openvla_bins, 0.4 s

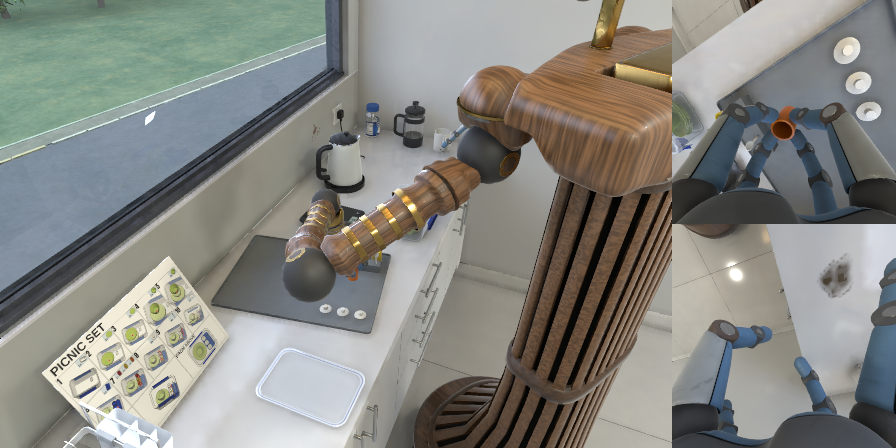R 597 -321 2062, 1 83 56, -7 -56 83, 53, tips 0 -37 179, 146 0 158, 0 36 179, -146 0 157. L 50 135 1555, 28 68 68, 3 70 -72, 30, tips 0 24 179, 25 0 179, 0 -25 178, -26 0 179. Base. Camera 1102, -2 -82 -57

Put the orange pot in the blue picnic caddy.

128 128 128 128 128 128 70 128 128 128 128 128 128 128 128 128 128 128 128 155 67 132 128 150 149 20 128 128 128 128 128 128 128 128 128 128 128 128 128 128 128
